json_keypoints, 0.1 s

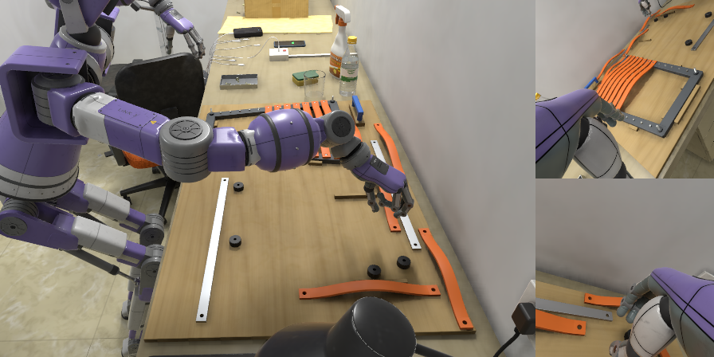R 733 -390 875, 11 -7 -99, 82 -55 13, 32, tips 15 24 124, 24 70 125, 6 70 125, -10 40 66. L 303 357 986, 0 0 -100, -82 57 0, 96, tips 15 12 123, 21 -106 124, 4 -106 125, -13 -107 122. Base. Camera 390 -1019 1479, 10 79 -61, 99 -15 -3
{"right": {"points": [719.1, -382.3, 993.6, 711.3, -376.1, 871.2, 753.9, -404.5, 878.0], "thumb": [14.5, 23.8, 124.4], "index": [23.9, 70.2, 125.2], "middle": [6.5, 70.5, 125.3], "ring": [-9.7, 40.1, 66.1]}, "left": {"points": [302.9, 356.7, 1105.6, 255.7, 389.6, 985.4, 351.2, 323.7, 985.8], "thumb": [15.1, 12.0, 123.1], "index": [21.1, -105.7, 124.2], "middle": [4.0, -106.2, 125.3], "ring": [-12.5, -106.9, 121.5]}, "base": [0.0, 0.0, 0.000]}

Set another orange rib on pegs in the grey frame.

{"right": {"points": [719.3, -381.7, 993.2, 711.7, -375.7, 870.9, 754.2, -404.1, 877.7], "thumb": [14.6, 23.6, 124.4], "index": [23.9, 69.7, 125.1], "middle": [6.5, 70.5, 125.2]}, "base": [1.1, -0.9, 0.014]}
